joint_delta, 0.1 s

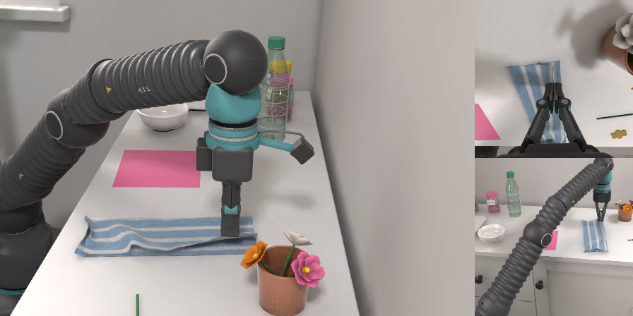R joints 38 40 31 0 110 -41, 568 -394 41, 0 0 -100, 5 -100 0, 0. Torso joints 150. Camera 595 -1049 460, -3 90 -43, 100 5 3

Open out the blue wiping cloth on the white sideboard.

R495487512495493503499
